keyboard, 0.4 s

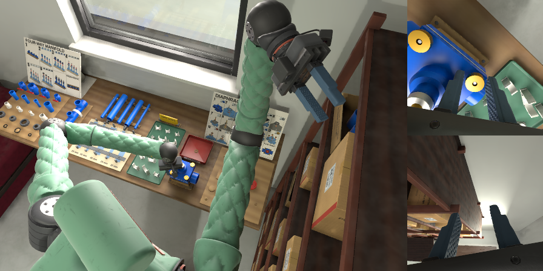R 215 391 314, 41 13 -90, 19 -98 -5, 40. L -153 1370 664, 0 100 0, -99 0 -11, 31. Base. Camera 1482, 1 84 55, 100 -1 0

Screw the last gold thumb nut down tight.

L> q38 x16
